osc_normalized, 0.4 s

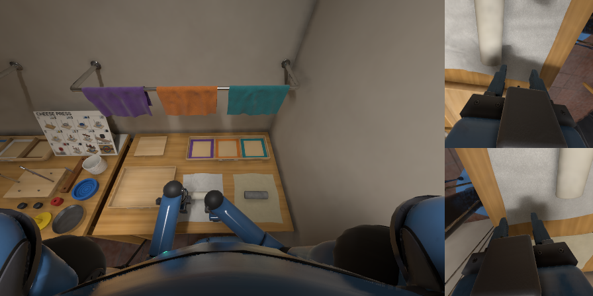R 286 25 45, 0 0 -100, 100 -3 0, 50. L 327 184 56, 0 0 -100, -100 3 0, 51. Base. Camera 103 -2 857, 59 -2 -80, -3 -100 0

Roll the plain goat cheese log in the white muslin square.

[0.050, 0.111, -0.123, 0.000, 0.000, 0.000, -0.07, -0.142, 0.036, -0.177, 0.000, 0.000, 0.000, -0.29, 0.000, 0.000, 0.000]
